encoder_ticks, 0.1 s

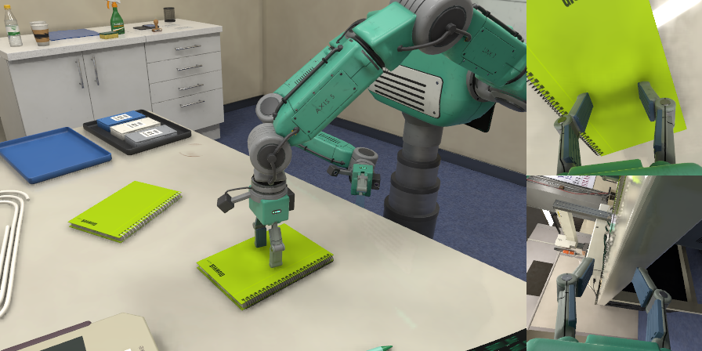R joints 56 11 61 118 -51 66 11, 294 135 -1, 58 81 -1, 0 -1 -100, 51. L joints 121 9 15 79 -25 -45 18, 604 271 24, 1 0 -100, 0 -100 0, 59. Torso joints 229. Base. Camera 895 938 546, -35 -83 -44, -92 39 -1
2685,2178,2741,3392,1462,2802,2175,51,3420,2150,2216,2945,1766,1539,2255,59,229,0,0,2048

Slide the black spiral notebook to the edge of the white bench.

2686,2178,2741,3392,1464,2802,2175,51,3486,2135,2194,3105,1763,1628,2301,59,229,0,0,2048
